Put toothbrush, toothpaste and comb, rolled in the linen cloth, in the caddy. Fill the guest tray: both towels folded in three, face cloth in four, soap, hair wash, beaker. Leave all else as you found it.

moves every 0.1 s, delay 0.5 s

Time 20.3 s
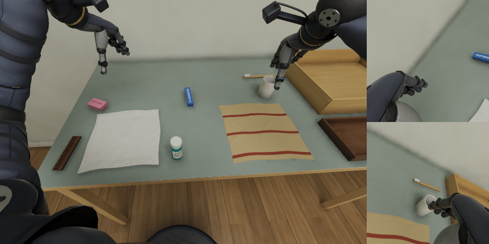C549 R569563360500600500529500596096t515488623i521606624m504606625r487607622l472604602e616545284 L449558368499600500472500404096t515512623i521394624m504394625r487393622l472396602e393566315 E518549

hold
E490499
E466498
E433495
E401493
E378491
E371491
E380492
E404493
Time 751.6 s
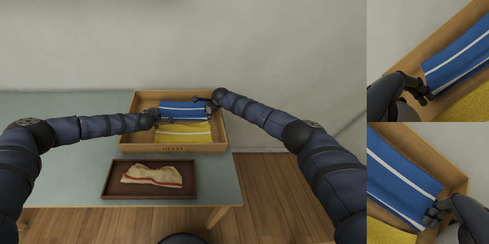C548 R533649401500600491499509600035t515522624i524572625m506572625r490540566l479539560e579581316 L467651390499598521503521402037t515479625i524427625m506427626r490460566l478461560e408574310 E500549

R503484482502500500500e522492494 L498481488497500500500
R504483477502500500500t500498500i500502500m500502500 L496481486497500500500i500498500m500498500
R504482473 L497481484496500500500
R504482471501500500500i500501500m500501500 L497481482496500500500t500501500e488486495
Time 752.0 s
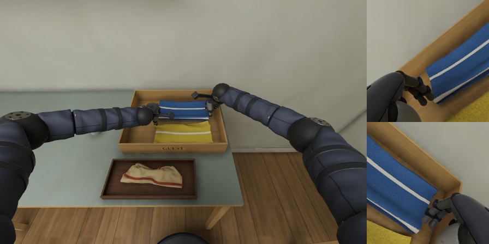C548 R533642400500600494498506600038t515521624i524573625m506573625r490540566l479539560e584578316 L466644389499598520503520402039t515480625i524426625m506426626r490460566l478461560e406569310 E500549

R504484471501500500500t500499500i500501500 L498483482e489487495
R504487474501500500500m500501500 L498485484498500500500e491487496
R504490481 L498489487498500500500e494492497
R503493487500500500500 L499493492498500500500
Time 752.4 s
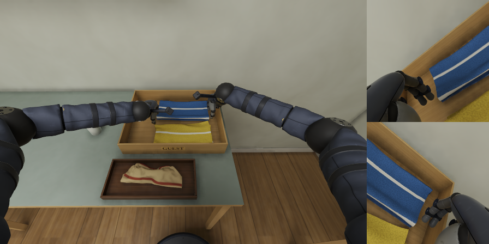C548 R535635392500600497498503600041t515519624i524575625m506575625r490540566l479539560e595576312 L465636384499599515503515401042t515482625i524425625m506424626r490460566l478461560e401564308 E500549

R501496494 L499497496
hold
hold
hold
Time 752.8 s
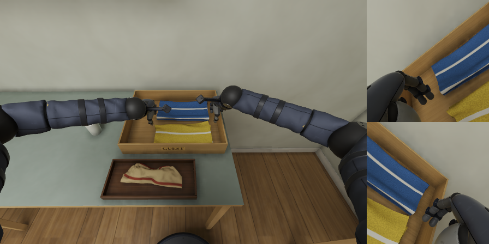C548 R537629380500600500499500600043t515518624i524576625m506576625r490540566l479539560e603574308 L464628376499599512503512401043t515482625i524424625m506424626r490460566l478461560e397559307 E500549

R503500495 L499499496
R507499489t500499500i500501500 L497498490499500500500t500501500i500499500m500499500
R512498481 L494498484498500500500
R515498475m500501500 L491498478498500500500
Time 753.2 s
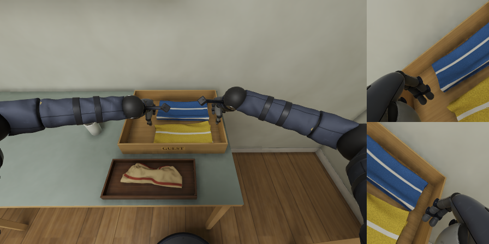C548 R537627378500600500499500600044t515518624i524576625m506576625r490540566l479539560e604574307 L464627374499599511503511401043t515482625i524424625m506424626r490460566l478461560e397559306 E500549

R518498469t500499500 L489497473497500500500
R520496466t500499500i500501500m500501500 L488497470497501500500t500501500i499499500m500499500
R522495465e527491473 L487497469497501500500e481493485
R523496465t500499500i500501500m500501500e527488472 L486497469496500500500t500501500i500499500
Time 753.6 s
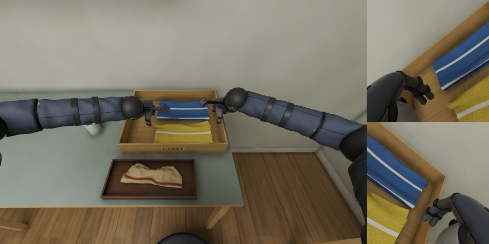C548 R539627375500600500499500600044t515517624i524576625m506577625r490540566l479539560e608573304 L463627372499600510503510401044t515483625i524424625m506423626r490460566l478461560e394558304 E500549

R522497469 L488497472496500500500
R519498474 L490498476497500500500
R513499481 L493499482498500500500
R508499488 L495500488498500500500
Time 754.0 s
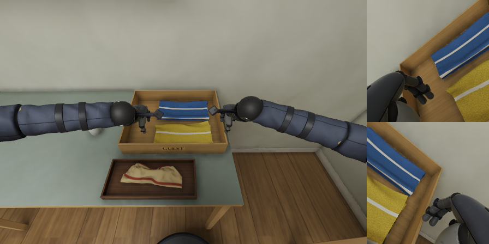C548 R548626362500600500499500600046t515517624i524577625m506577625r490540566l479539560e619571294 L459626360499600506502506400046t515483625i524423625m506423626r490460566l478461560e387557297 E500549

R504500494 L498500494
hold
hold
L500500500
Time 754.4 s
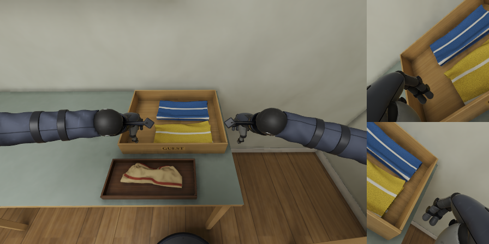C548 R557624349500600500499500600047t515516624i524578625m506578625r490540566l479539560e628568284 L454625348500600502503502400047t515484625i524422625m506422626r490460566l478461560e381556291 E500549

hold
B500500503
B500500509
B500500517
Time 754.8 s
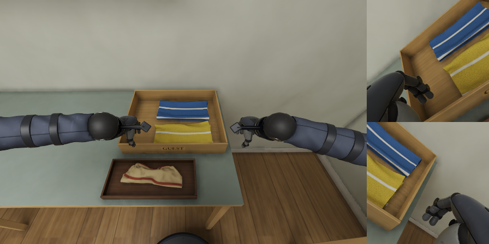C548 R558624347500600500499500600047t515516624i524578625m506578625r490540566l479539560e629567282 L453625346500600500503500400047t515484625i524422625m506422626r490460566l478461560e380556290 E500549

B500500524
L498500500 B500500530
B500500536
R499500500 B500500542
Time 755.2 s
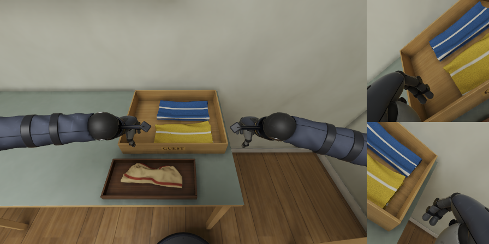C548 R558624347500600500499500600047t515516624i524578625m506578625r490540566l479539560e629567282 L453625346500600500503500400047t515484625i524422625m506422626r490460566l478461560e380556291 E500549

B500500548
B500500553
R499500500 B500500558
L499500499 B500500563
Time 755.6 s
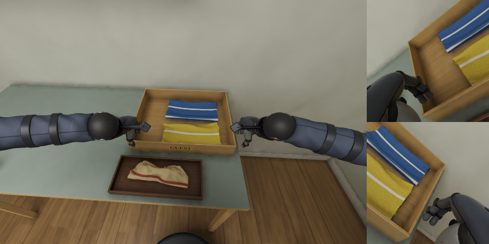C548 R558624347500600500499500600047t515516624i524578625m506578625r490540566l479539560e629567282 L453625346500600500503500400047t515484625i524422625m506422626r490460566l478461560e380556290 E500549

R499499500 B500500568
B500500571
B500500574
B500500578
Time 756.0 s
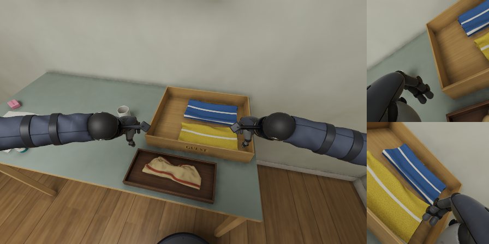C548 R558624347500600500499500600047t515516624i524578625m506578625r490540566l479539560e629568282 L453625346500600500503500400047t515484625i524422625m506422626r490460566l478461560e380556290 E500549

B500500581
B500500582
B500500584
B500500585
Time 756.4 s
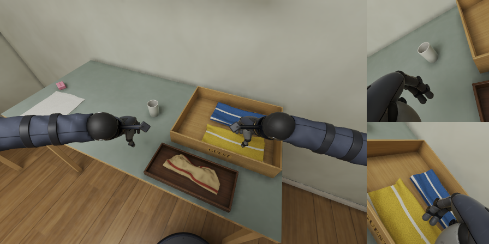C548 R558624347500600499499501600047t515516624i524578625m506578625r490540566l479539560e629568283 L453625345500600500503500400047t515484625i524422625m506422626r490460566l478461560e380556290 E500549

B500500585
B500500585
B500500585
B500500584
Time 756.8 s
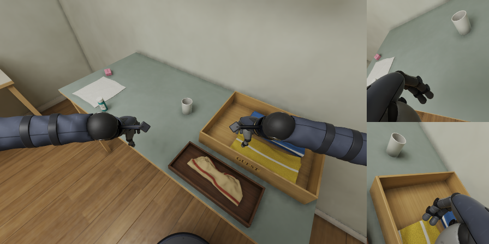C548 R558624347500600499499501600047t515516624i524578625m506578625r490540566l479539560e629568283 L453625345500600500503500400047t515484625i524422625m506422626r490460566l478461560e380556290 E500549

B500500581
B500500579
B500500576
B500500573
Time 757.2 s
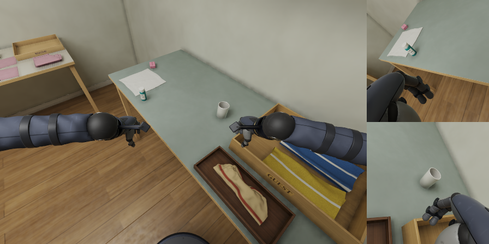C548 R558624347500600499499501600047t515516624i524578625m506578625r490540566l479539560e629568283 L453625345500600500503500400047t515484625i524422625m506422626r490460566l478461560e380556290 E500549

B500500569
B500500565
B500500560
B500500555
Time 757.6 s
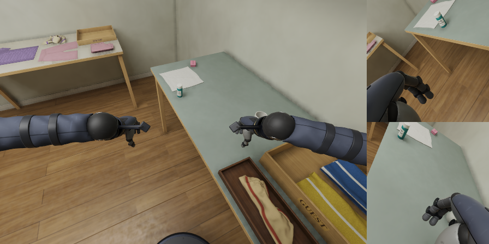C548 R558624347500600499499501600047t515516624i524578625m506578625r490540566l479539560e629568283 L453625345500600500503500400047t515484625i524422625m506422626r490460566l478461560e380556290 E500549

B500500550
B500500544
R501500500 B500500538
B500500532
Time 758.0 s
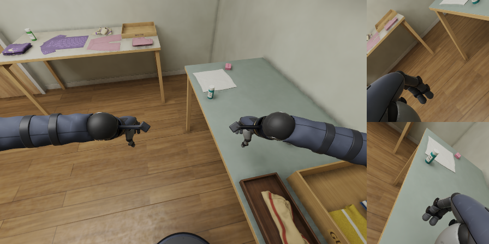C548 R558624347500600499499501600047t515516624i524578625m506578625r490540566l479539560e629568283 L453625345500600500503500400047t515484625i524422625m506422626r490460566l478461560e380556290 E500549

R501500499 L501499500 B500500526
R501500499 B500500519
L501500500 B500500512
R501500500 L502500500 B500500506
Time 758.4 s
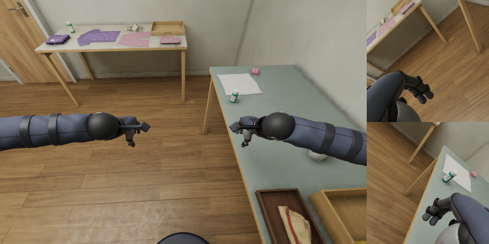C548 R558624347500600500499500600047t515516624i524578625m506578625r490540566l479539560e629568283 L453625345500600500503500400047t515484625i524422625m506422626r490460566l478461560e380556290 E500549

B502500501
B505500499
B510500499
B515500500
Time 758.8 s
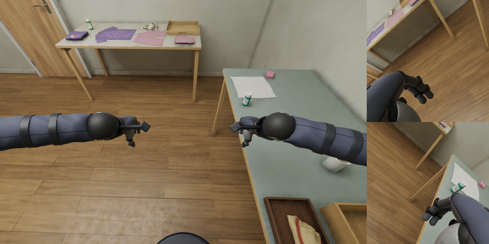C548 R558624347500600500499500600047t515516624i524578625m506578625r490540566l479539560e629568282 L453624346500600500503500400047t515484625i524422625m506422626r490460566l478461560e380556290 E500549

L499501502 B519500500
B523500500
B528500500
B532500500
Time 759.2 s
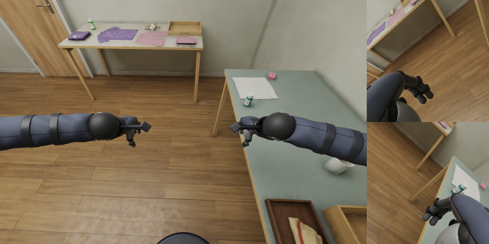C548 R558624347500600500499500600047t515516624i524578625m506578625r490540566l479539560e629568283 L453624346500600500503500400047t515484625i524422625m506422626r490460566l478461560e380556291 E500549

B536500500
B540500500
B544500500
B548500500
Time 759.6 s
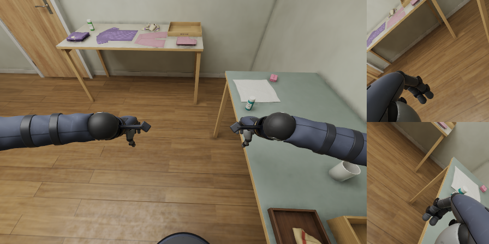C548 R558624347500600500499500600047t515516624i524578625m506578625r490540566l479539560e629568283 L453624346500600500503500400047t515484625i524422625m506422626r490460566l478461560e380556291 E500549

B551500500
B554500500
B557500500
B561500500
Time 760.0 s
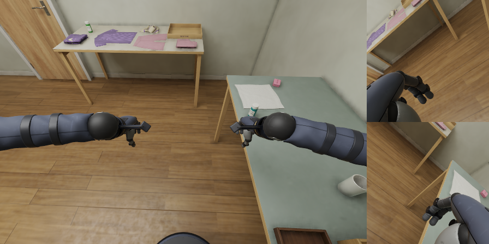C548 R558624347500600500499500600047t515516624i524578625m506578625r490540566l479539560e629568283 L453624346500600500503500400047t515484625i524422625m506422626r490460566l478461560e380556290 E500549

B563500501
B566500501
B568500500
B570500500
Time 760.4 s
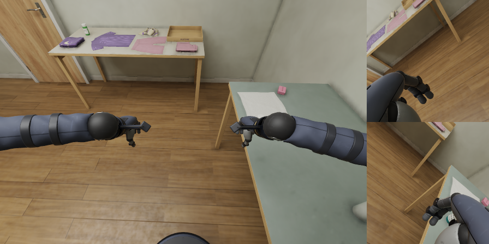C548 R558624347500600500499500600047t515516624i524578625m506578625r490540566l479539560e629568283 L453624346500600500503500400047t515484625i524422625m506422626r490460566l478461560e380556290 E500549

B571500500
B572500500
B574500500
B575500501
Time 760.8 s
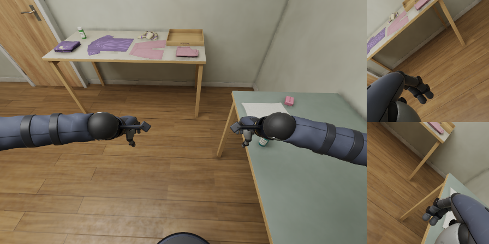C548 R558624347500600500499500600047t515516624i524578625m506578625r490540566l479539560e629568283 L453624346500600500503500400047t515484625i524422625m506422626r490460566l478461560e380556290 E500549

B575500501
B575500500
B576500500
B576500500
